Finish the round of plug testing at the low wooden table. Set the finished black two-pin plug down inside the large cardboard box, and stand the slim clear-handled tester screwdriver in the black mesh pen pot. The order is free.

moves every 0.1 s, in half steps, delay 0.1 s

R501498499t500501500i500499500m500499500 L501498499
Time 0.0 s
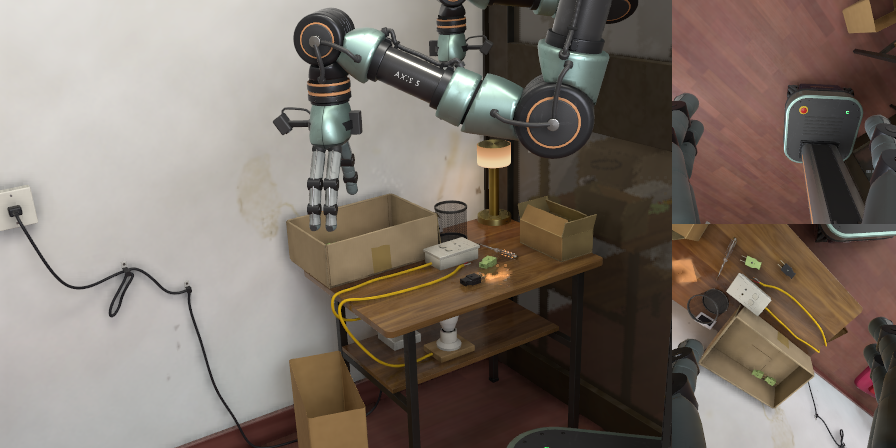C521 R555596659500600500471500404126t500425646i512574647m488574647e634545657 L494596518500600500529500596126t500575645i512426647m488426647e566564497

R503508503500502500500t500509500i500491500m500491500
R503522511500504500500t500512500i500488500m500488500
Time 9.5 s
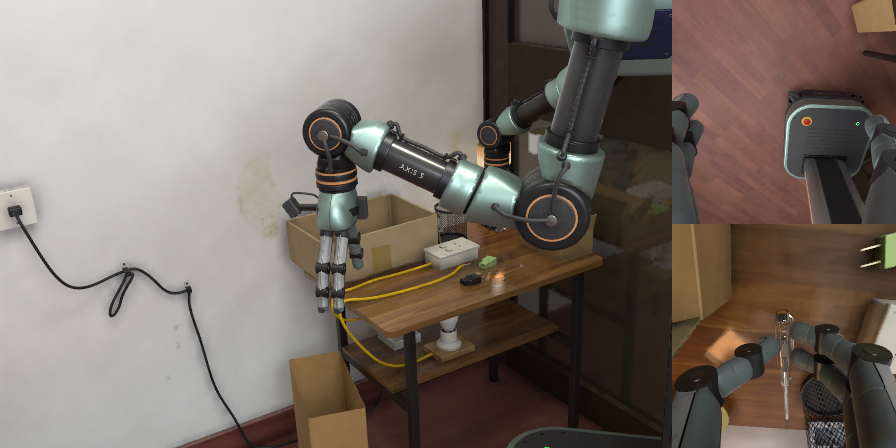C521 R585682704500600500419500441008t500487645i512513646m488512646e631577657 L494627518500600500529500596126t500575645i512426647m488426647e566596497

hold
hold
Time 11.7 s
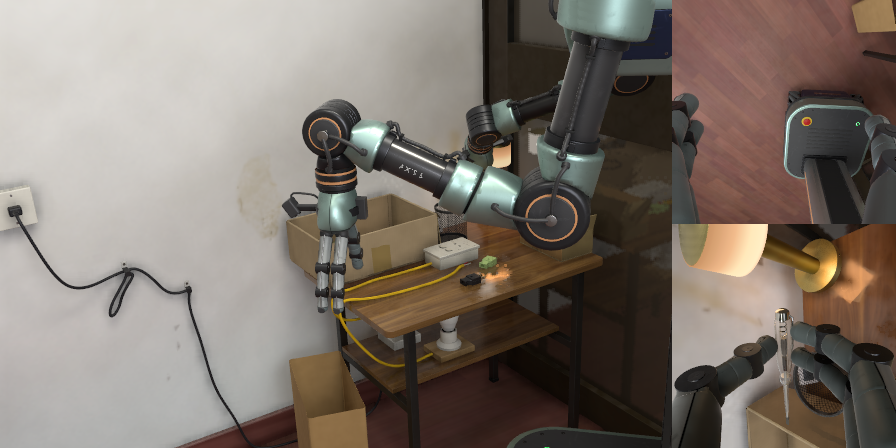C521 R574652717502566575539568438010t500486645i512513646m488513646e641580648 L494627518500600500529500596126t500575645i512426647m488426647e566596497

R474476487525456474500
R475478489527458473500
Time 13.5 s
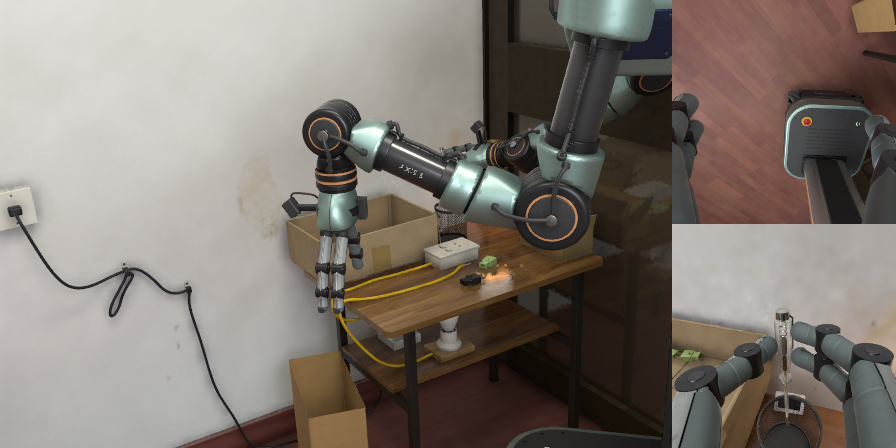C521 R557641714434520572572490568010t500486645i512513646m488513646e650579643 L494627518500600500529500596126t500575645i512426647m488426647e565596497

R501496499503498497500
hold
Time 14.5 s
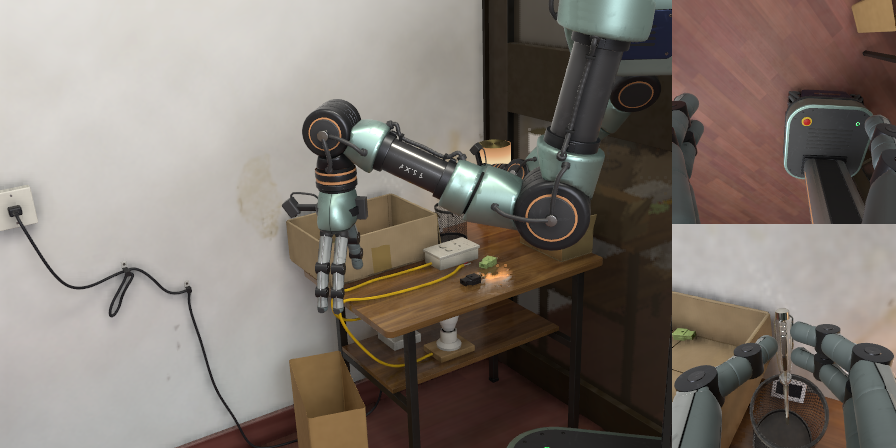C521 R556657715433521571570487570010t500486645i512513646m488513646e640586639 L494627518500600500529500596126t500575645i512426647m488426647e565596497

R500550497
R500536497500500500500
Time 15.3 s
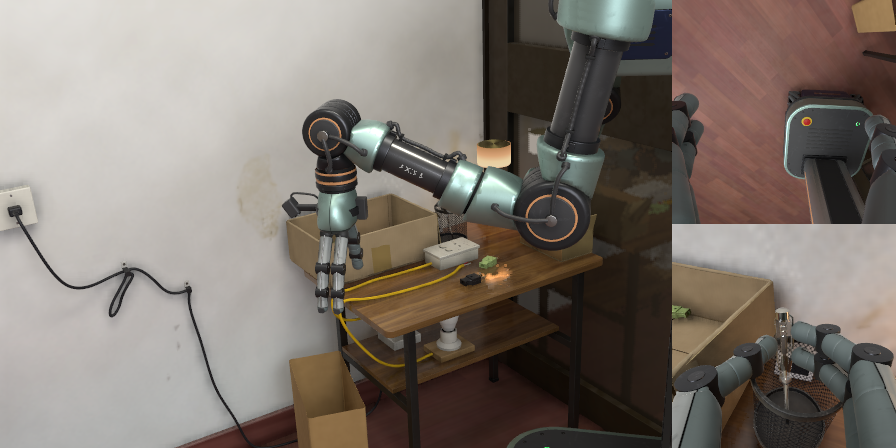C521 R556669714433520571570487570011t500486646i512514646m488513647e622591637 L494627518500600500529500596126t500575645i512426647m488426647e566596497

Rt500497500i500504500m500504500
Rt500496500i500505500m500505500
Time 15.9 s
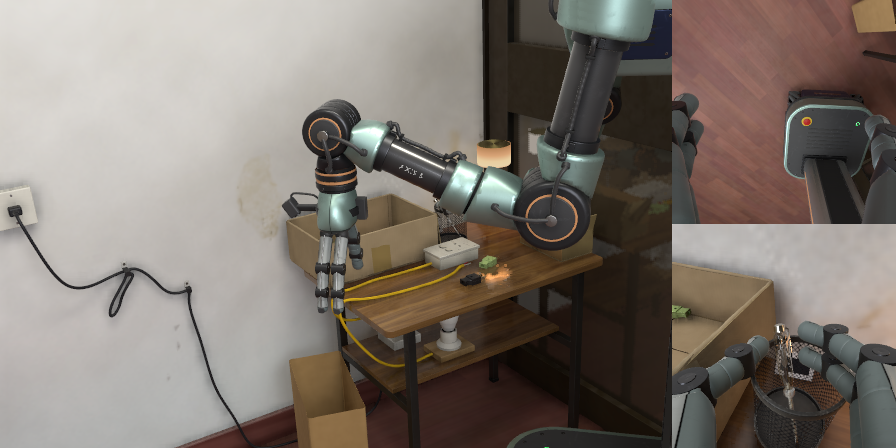C521 R556669714433521571570487570024t500479646i512519646m488520647e622591636 L494627518500600500529500596126t500575645i512426647m488426647e566596497

Rm500501500
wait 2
R507490493
R513480485
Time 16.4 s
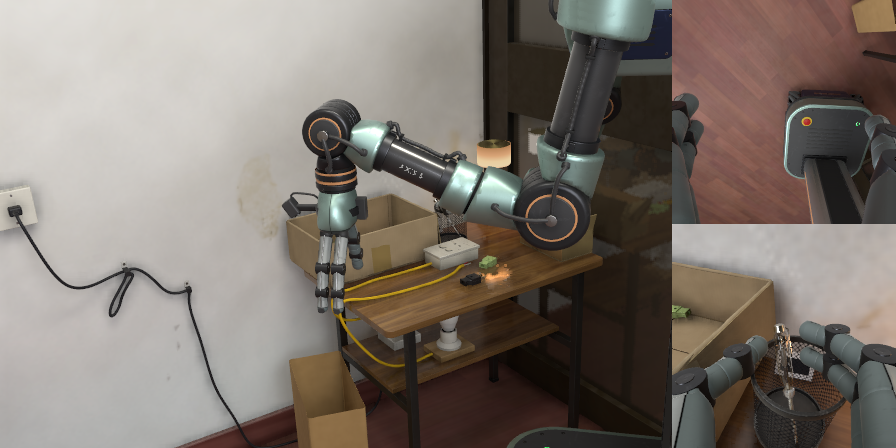C521 R556669714433521571570487570025t500478645i512520646m488520647e622591636 L494627518500600500529500596126t500575645i512426647m488426647e566596497

R520474475499504504500
R518474468496510510500
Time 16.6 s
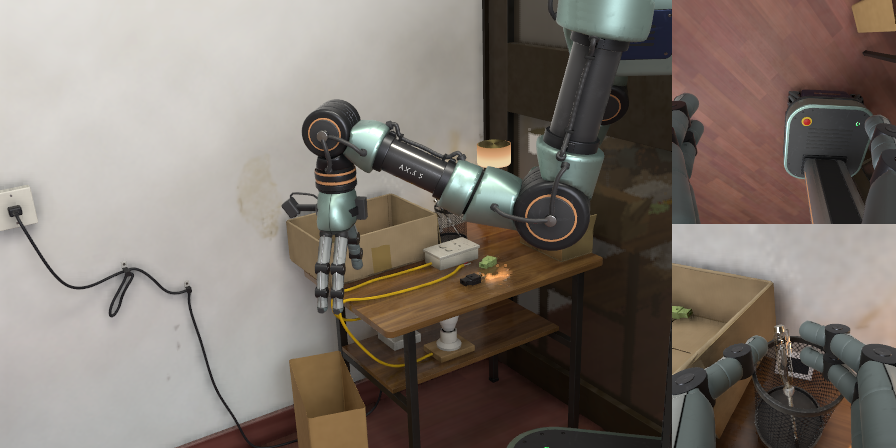C521 R557668713433521571570487570025t500478645i512520646m488520647e627591636 L494627518500600500529500596126t500575645i512426647m488426647e566596497

R509480465493518517500
R498486469489526525500
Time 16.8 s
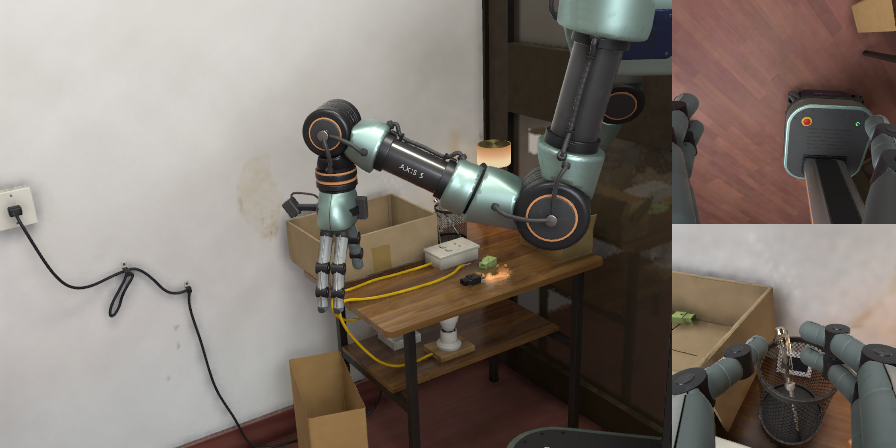C521 R560664709436519574574492566025t500478645i512520646m488520647e634591632 L494627518500600500529500596126t500575645i512426647m488426647e566596497

R491492474486534531500
R487496475484540534500
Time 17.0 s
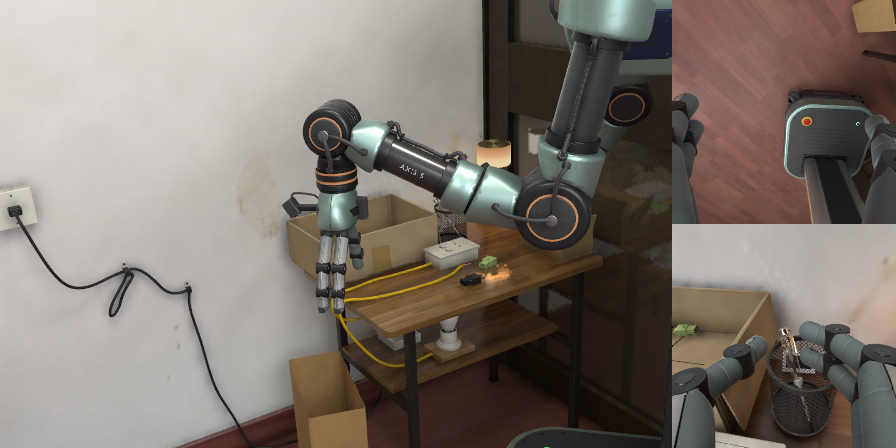C521 R559664707440517578579499561025t500478645i512520646m488520647e633591630 L494627518500600500529500596126t500575645i512426647m488426647e566596497

R490498478481542534500
R492496482479540532500t500496500i500505500m500504500
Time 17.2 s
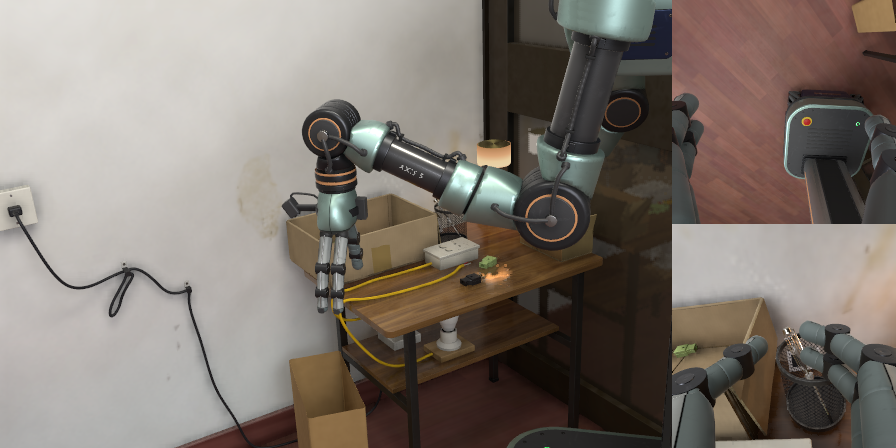C521 R558663704450515585587513548025t500478645i512520646m488521647e630593626 L494627518500600500529500596126t500575645i512426647m488426647e565596497

R493494483476542530500t500491500i500509500m500509500
R494494486475542528500t500492500m500508500
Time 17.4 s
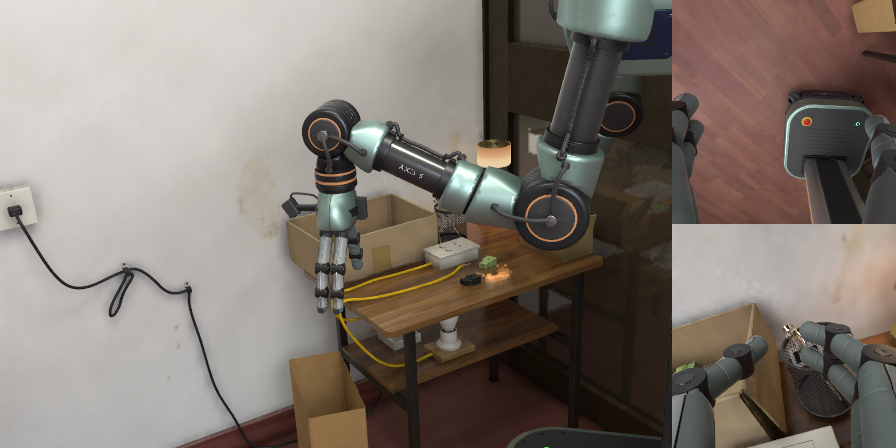C521 R558663702464518592591530530029t500477646i512522646m488522647e626595622 L494627518500600500529500596126t500575645i512426647m488426647e566596497

R498496487472540526500
R499496486469540526500
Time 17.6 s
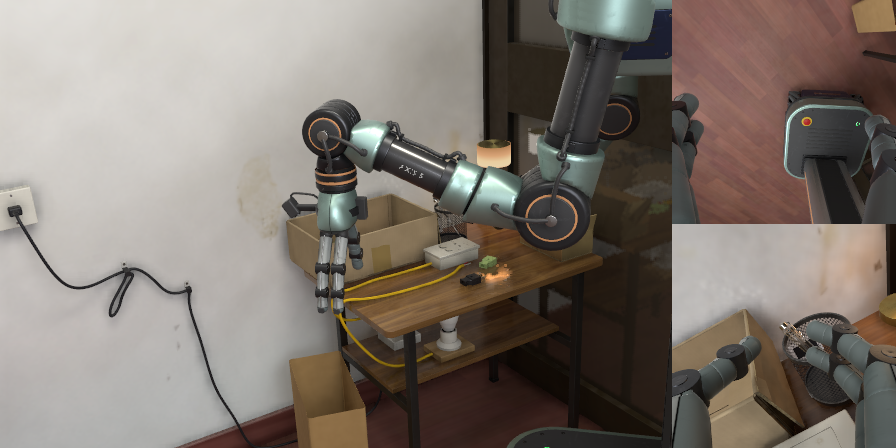C521 R558663701473522594591538517038t500472646i512527646m488527647e625595621 L494627518500600500529500596126t500575645i512426647m488426647e566596497

R503498484467540522500
R505500483466538520500
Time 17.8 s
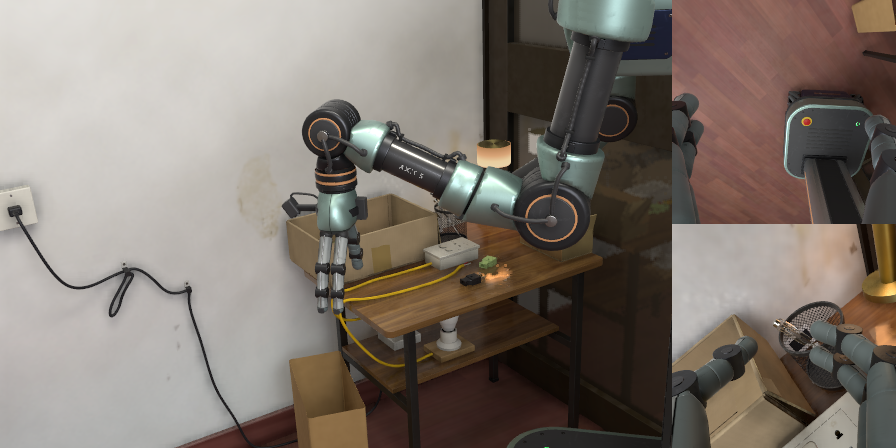C521 R558663699487533594587550495042t500470646i512529646m488529647e623596619 L494627518500600500529500596126t500575645i512426647m488426647e566596497

R504502480461536519500
R506502478460534518500
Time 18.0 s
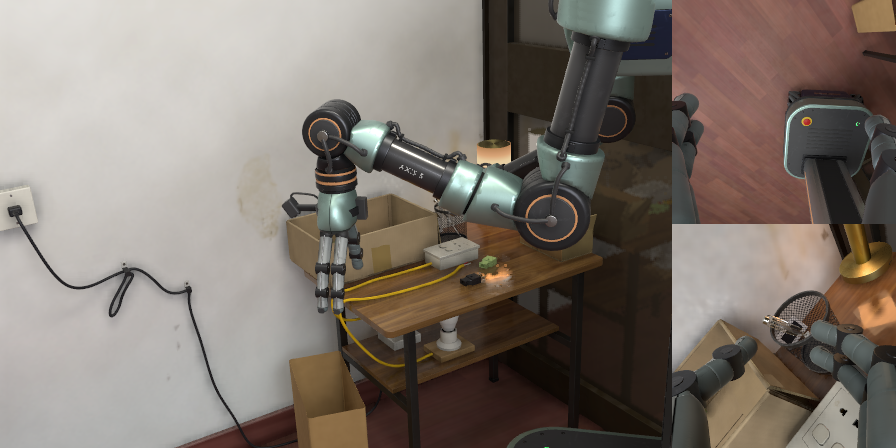C521 R558664698495541591583553481042t500470646i512529646m488529647e623596619 L494627518500600500529500596126t500575645i512426647m488426647e566596497

R507504471456532517500
R508508467454530515500
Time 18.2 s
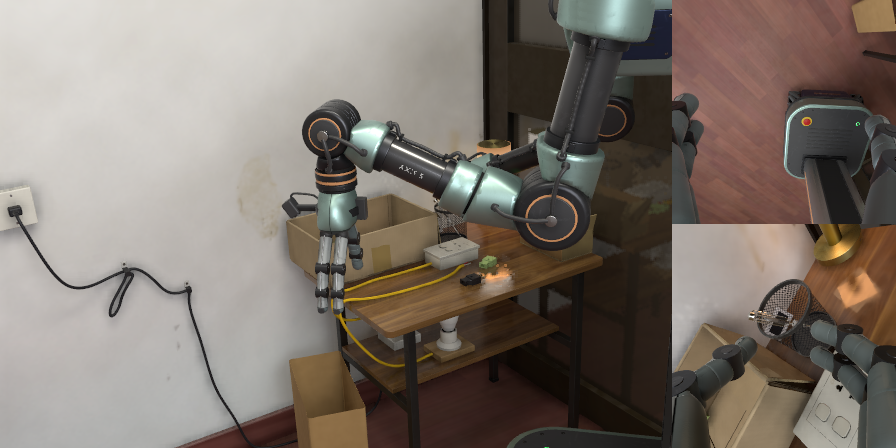C521 R559664695502554584575555463042t500470646i512529646m488529647e623596621 L494627518500600500529500596126t500575645i512426647m488426647e566596497

R508512458453528514500
R507516453450526514500
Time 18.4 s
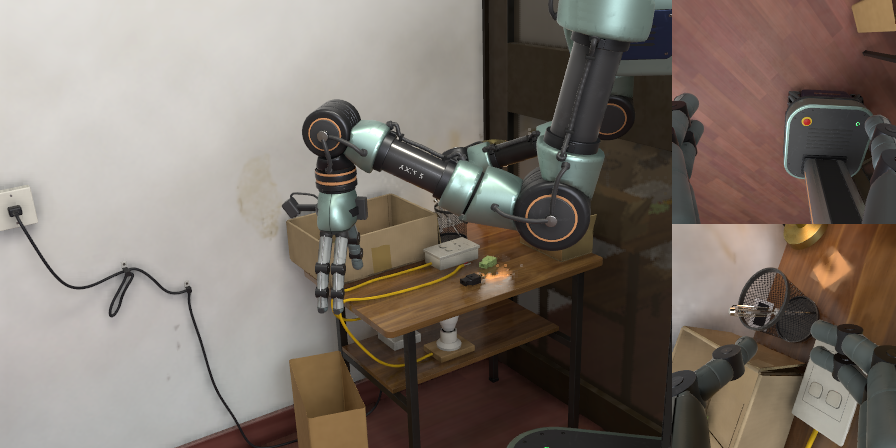C521 R560666691507567574567552447042t500470646i512529646m488529647e624595623 L494627518500600500529500596126t500575645i512426647m488426647e566596497

R508518443450522514500
R508520434448518513500
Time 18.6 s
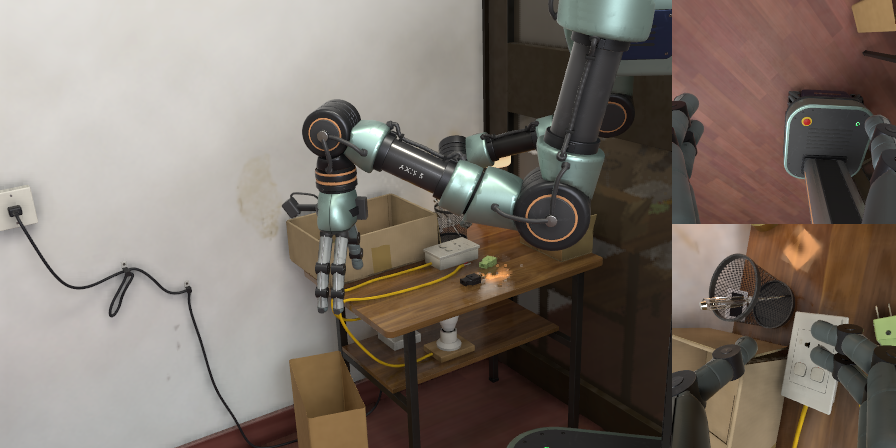C521 R560668686510579560559544432042t500470646i512529646m488529647e624594626 L494627518500600500529500596126t500575645i512426647m488426647e566596497

R508524422448514513500
R506530415448512513500
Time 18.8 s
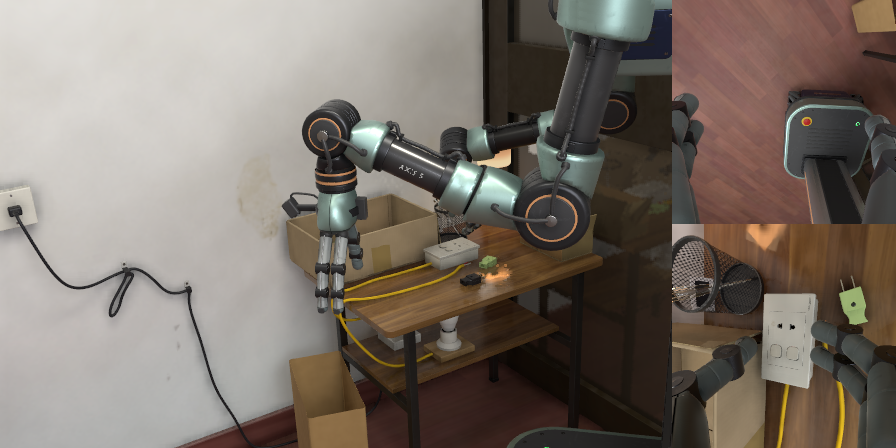C521 R561671677509591540551531420042t500470646i512529646m488529647e628593629 L494627518500600500529500596126t500575645i512426647m488426647e566596497

R509534414451510513500
R507532423457506510500
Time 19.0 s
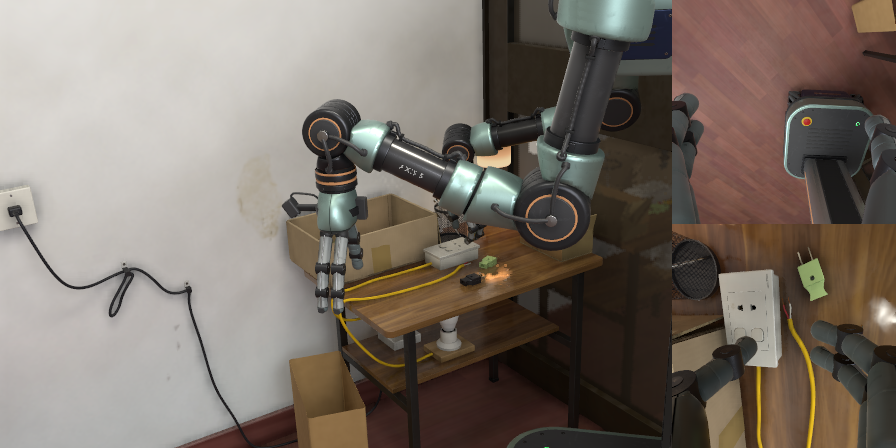C521 R561674667505597522546518413042t500470646i512529646m488529647e630592630 L494627518500600500529500596126t500575645i512426647m488426647e566596497

R505524440466504508500
R505516456476502506500
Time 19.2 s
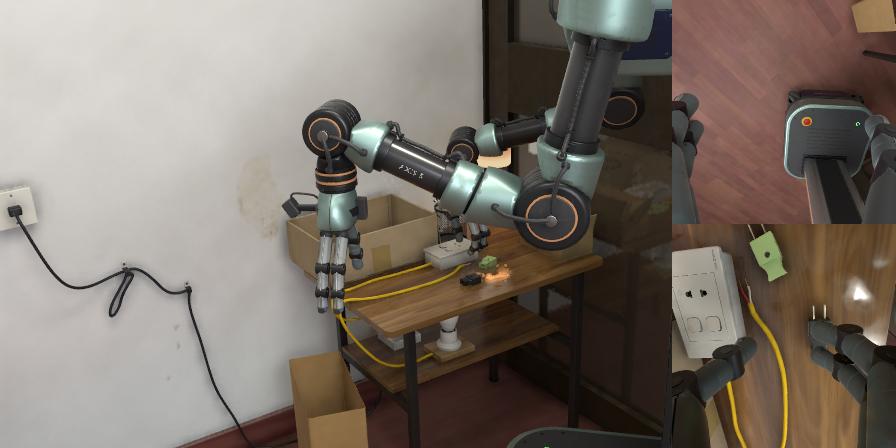C521 R561677661503599511545509411042t500470646i512529646m488529647e630592630 L494627518500600500529500596126t500575645i512426647m488426647e566596497

R503508476
R501502490496500502500
